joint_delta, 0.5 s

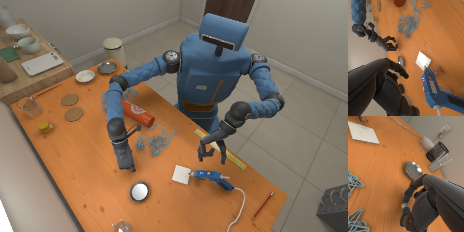R joints 97 64 -70 81 82 -67 -2, 680 -445 14, -8 -6 -100, 95 29 -9, 1, tips 17 34 108, 25 58 110, 6 45 63, -13 42 57. L joints 111 0 -64 66 68 -71 -59, 721 -96 171, 74 5 -67, 19 94 28, 46, tips 17 -4 123, 27 -88 125, 6 -44 74, -13 -40 66. Torso joints 124. Camera 958 -276 789, -59 5 -81, 1 100 5

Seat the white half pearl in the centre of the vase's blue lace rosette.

R472573516574539525374499t501507497i499493496m500500500r500499501 L500500500500500500500501t500500500i500500500m500500500r500500500
